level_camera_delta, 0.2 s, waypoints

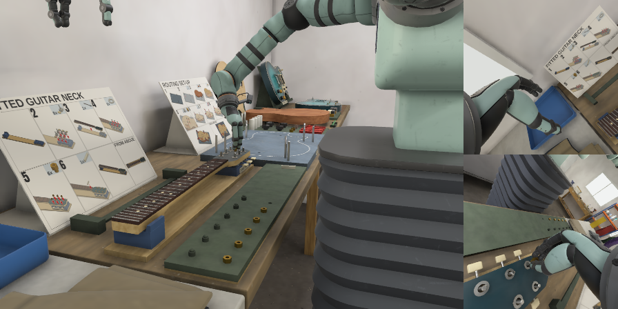R 12 245 1121, 0 100 -1, 18 -1 -98, 6, tips 13 29 105, 20 47 105, 6 49 106. L -227 -60 631, 0 100 0, 94 0 -34, 70, tips 12 2 105, 18 -80 105, 3 -81 105. Base. Camera 329, 0 24 97, 100 0 0

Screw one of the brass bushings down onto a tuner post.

R499501501500500500494t501509497i499498499m500495498 L500500499501500499500t500499500i500500500m500500500 B500500500
